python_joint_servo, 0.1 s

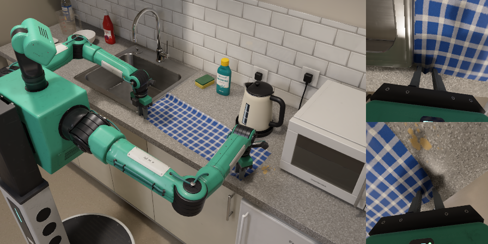R joints 19 80 -23 95 -101 86 -139, 484 -610 15, 1 -1 -100, -53 -85 0, 28. L joints 87 15 -100 99 -95 79 -101, 516 -27 14, 0 -1 -100, -11 -99 1, 28. Torso joints 669. Camera -448 -1101 1139, 59 50 -64, 64 -77 -1
right.servo_j([0.326, 1.393, -0.405, 1.652, -1.757, 1.505, -2.432])
right.gripper.move(0.028)
left.servo_j([1.510, 0.266, -1.748, 1.732, -1.662, 1.382, -1.768])
left.gripper.move(0.028)
torso.move(0.669)

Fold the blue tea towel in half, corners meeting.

right.servo_j([0.340, 1.377, -0.409, 1.652, -1.768, 1.519, -2.426])
right.gripper.move(0.019)
left.servo_j([1.510, 0.248, -1.751, 1.720, -1.662, 1.389, -1.760])
left.gripper.move(0.018)
